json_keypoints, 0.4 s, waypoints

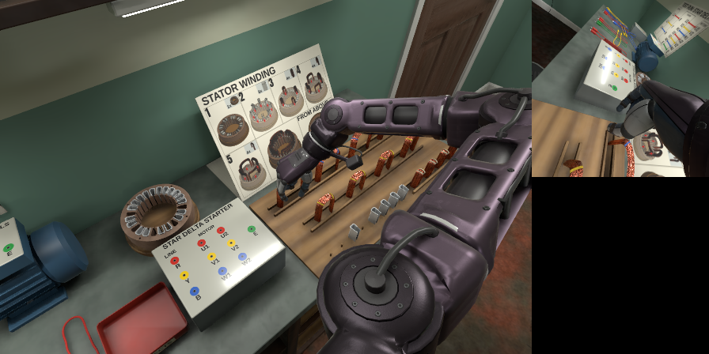R 258 -441 147, 0 0 -100, 71 70 0, 14, tips 13 21 105, 13 58 106, 5 36 62, -8 33 55, -18 32 50. Base. Camera 106 -46 674, 32 -59 -74, -90 -44 -4
{"arm": {"points": [257.2, -441.8, 266.5, 245.7, -453.3, 146.4, 269.6, -429.7, 146.6], "thumb": [12.7, 20.7, 104.8], "index": [12.8, 57.6, 105.7], "middle": [5.3, 36.1, 62.3], "ring": [-8.4, 33.3, 54.9], "little": [-17.6, 32.4, 49.6]}, "base": [0.0, 0.0, 0.000]}

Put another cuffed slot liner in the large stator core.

{"arm": {"points": [113.6, -478.8, 210.2, 106.4, -493.6, 90.1, 120.9, -463.3, 90.2], "thumb": [12.7, 20.7, 104.9], "index": [12.8, 57.3, 105.6], "middle": [5.3, 36.2, 62.5], "ring": [-8.4, 33.3, 55.0], "little": [-17.2, 32.2, 48.8]}, "base": [-0.1, 0.0, 0.000]}
